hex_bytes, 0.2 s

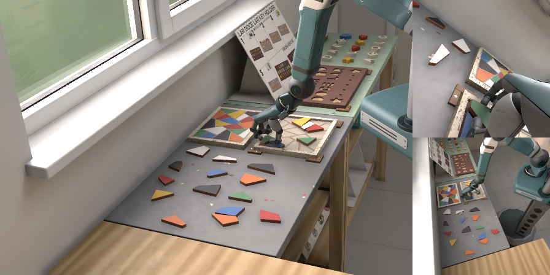R 120 851 1664, -3 100 0, -77 -2 64, 14, tips 17 27 107, 18 66 108, 6 45 66. Base. Camera 866, -4 44 90, 100 8 0

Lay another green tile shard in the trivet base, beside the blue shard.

800800800800800800E298027F37FF80380F800800800800800800800
